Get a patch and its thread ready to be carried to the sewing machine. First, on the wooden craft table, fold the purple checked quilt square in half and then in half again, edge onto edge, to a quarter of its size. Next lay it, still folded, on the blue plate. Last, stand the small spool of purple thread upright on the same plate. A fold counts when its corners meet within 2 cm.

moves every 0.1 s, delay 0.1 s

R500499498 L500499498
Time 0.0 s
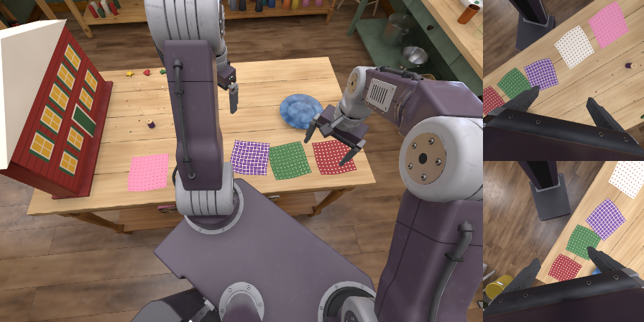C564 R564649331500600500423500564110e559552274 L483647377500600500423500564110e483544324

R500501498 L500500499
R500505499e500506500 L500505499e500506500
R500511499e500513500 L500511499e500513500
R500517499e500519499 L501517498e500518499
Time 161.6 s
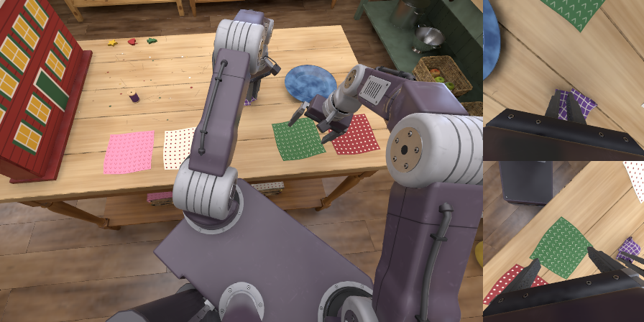C564 R554653350483597520412476540110e560558280 L511672402495600497417494445016e500575349

hold
L500503499
hold
L501503499500500500500
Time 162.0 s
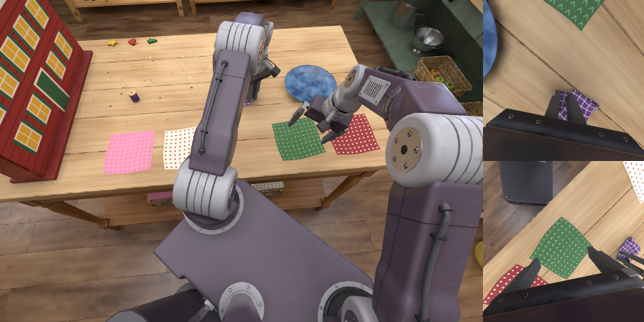C564 R554653351483597520412476540110e560558281 L511673403494600497416494445016e500576350

L501503499498500503500
L500502498496500505508
L499502497
L497502496500500500518
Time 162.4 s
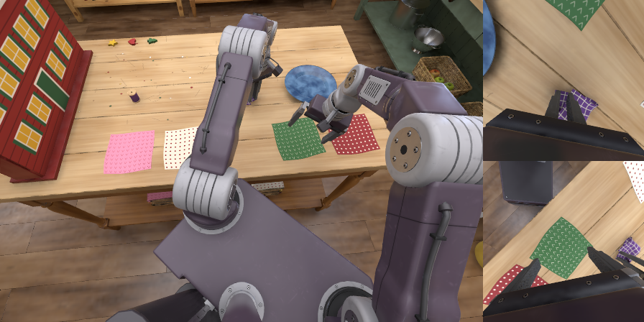C564 R554653351483597520412476540110e560558281 L511672403490599494417488446016e502579351

L495502495501500499500
L495503495501500498512
L493503494501500498500
L494503494
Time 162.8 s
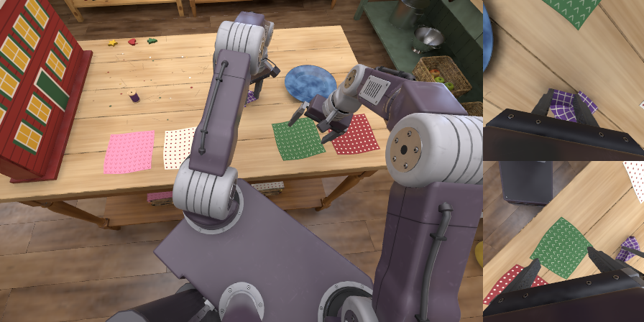C564 R554653351483597520412476540110e560558281 L509672402493600497417493445046e500574349

L495503495500500500500
R500499499
L498502497499501500500
hold
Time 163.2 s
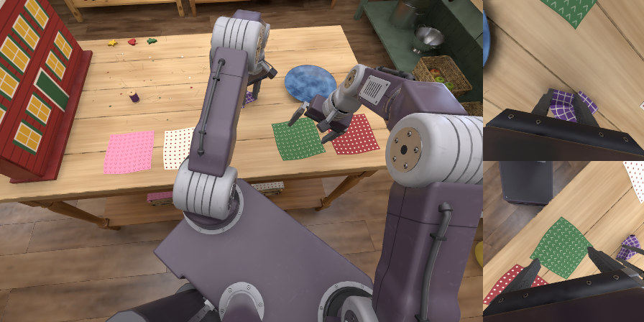C564 R554653351483597520412476540110e560558281 L508672401494600498417494445046e499573349

hold
L497503497499500502490
L496503496499500502490
L495503495498500502490
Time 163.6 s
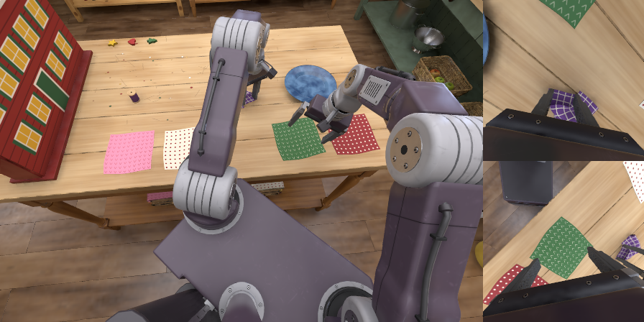C564 R554653351483597520412476540110e560558281 L508672401494600497416493446046e499573349

L494503495498500503490
L495503495498500503490
L496503495498500503490
L497501496499500501490
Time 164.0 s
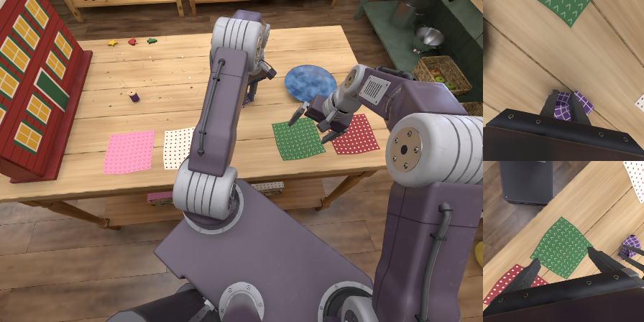C564 R554653351483597520412476540110e560558281 L506672400491599495417490445027e499573349

L497500496500500499490
L498499497501500498490
L499498498502500497500
L499497498503500496490
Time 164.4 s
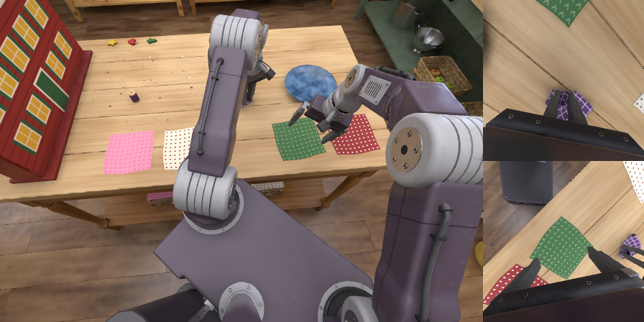C564 R554653351483597520412476540110e560558280 L506672399493600496417492445017e498572348

L499498499503500496492
L500498499502500496495
L500498499502501496500
hold
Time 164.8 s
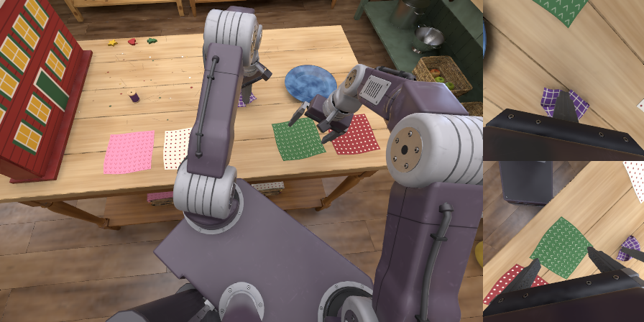C564 R554653350483597520412476540110e560558280 L505672399499600500416499445000e496569347

L500498499501500499500
hold
hold
L502499500499500502524
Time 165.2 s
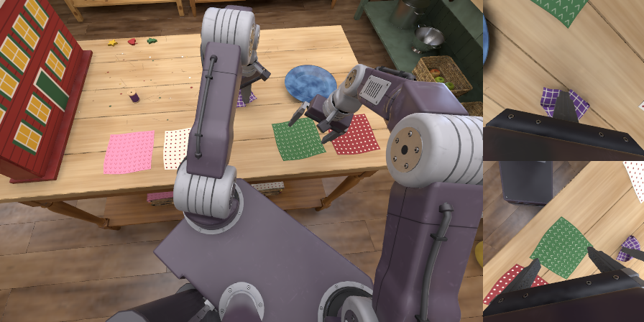C564 R554653350483597520412476540110e560558280 L505671399500600501416501445000e495567346

L504499501498500503540
L506499502498500503540
L507500502499500502511
L505503502499500502500
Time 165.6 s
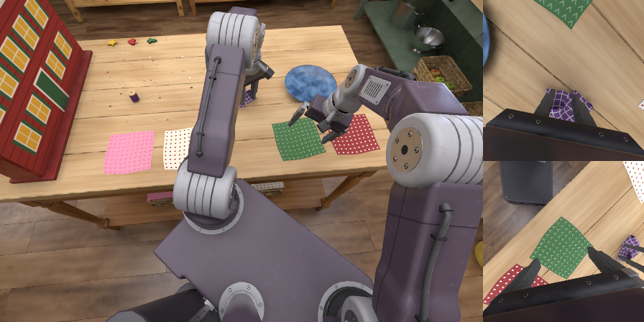C564 R554653350483597520412476540110e560558280 L508672400496600498416496445042e498571347

L502506500
L500504499
L500503499
hold
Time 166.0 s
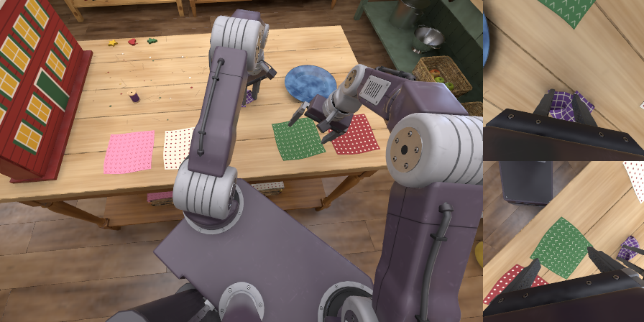C564 R554653351483597520412476540110e560558281 L508672401495600498416495446042e499573349

hold
L500500500500500500500
L501497501500500500490
L504497503500500500490
L507497503500500500490
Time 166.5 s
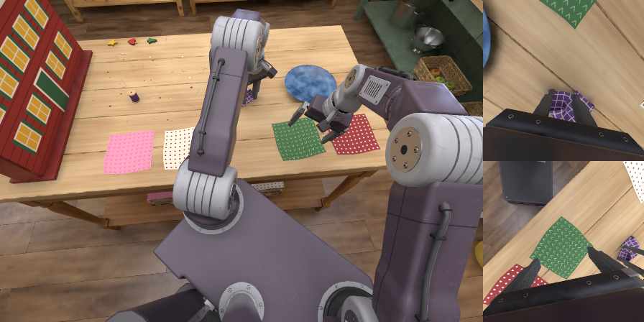C564 R554653351483597520412476540110e560558280 L508672401495600498416494445042e499573348

L508498503
L507499503
L504501501
L501502500500500500481
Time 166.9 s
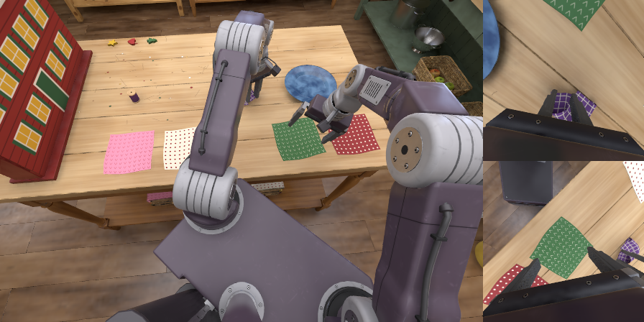C564 R554653350483597520412476540110e560558280 L511672403494600497416494446032e500576349

L500503500
L499504499500500500509
L498503498
L496503497499500501521
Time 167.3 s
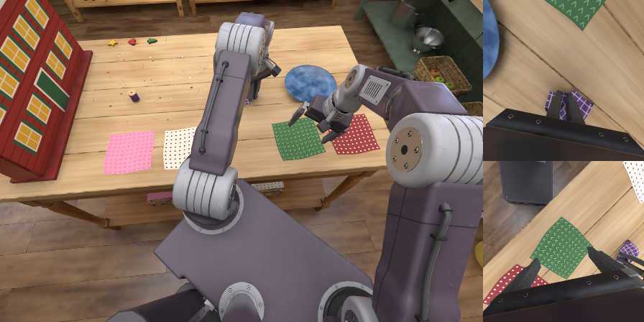C564 R554653351483597520412476540110e560558281 L511672404494600497416494446014e500576350

L494503495
L493503494499500501514
L492502493
L494503494
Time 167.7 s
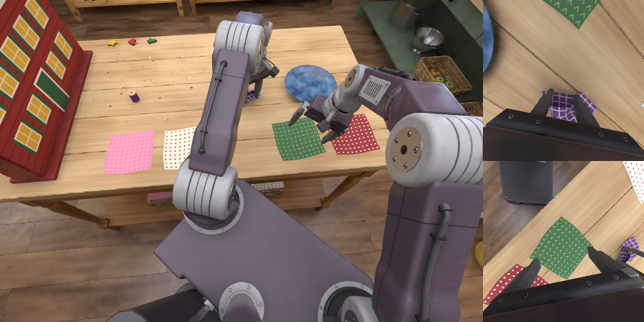C564 R554653351483597520412476540110e560558281 L509672402493600497416493446047e500575350

L495503495
hold
hold
hold
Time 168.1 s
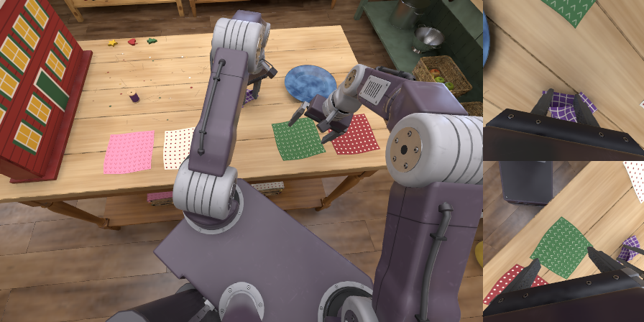C564 R554653351483597520412476540110e560558280 L508672401494600497416493446047e499574349

L497503496499500501490
L496503495499500501490
L494503495499500501490
L494503495499500501490
L494503495499500502490
